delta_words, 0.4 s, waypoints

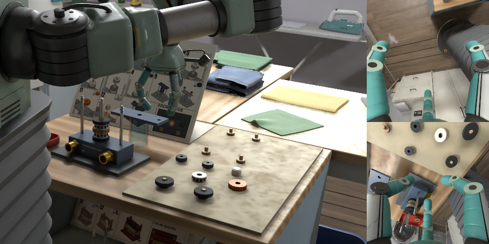R -22 391 1247, 0 100 0, -52 0 -86, 56, tips 0 -36 147, 31 18 147, -31 18 147. L -611 253 1231, 0 100 0, 99 0 -15, 142, tips 0 82 147, 71 -41 147, -71 -41 147. Base. Camera 1429, 2 33 95, 100 -7 0

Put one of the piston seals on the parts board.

R left 89 up 27 away 42 tipaway 0 open 2t500500500i500500500m499500500 L right 0 tipaway 0 B500500500
